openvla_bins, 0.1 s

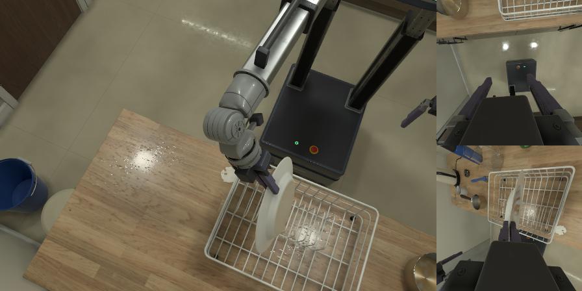R 122 97 804, 47 56 69, -78 -11 62, 3. L 522 -40 902, -1 35 94, -92 -38 14, 80. Camera 2047, 1 -36 -93

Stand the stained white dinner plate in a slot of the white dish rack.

128 128 128 128 128 128 1 128 128 128 128 128 128 255
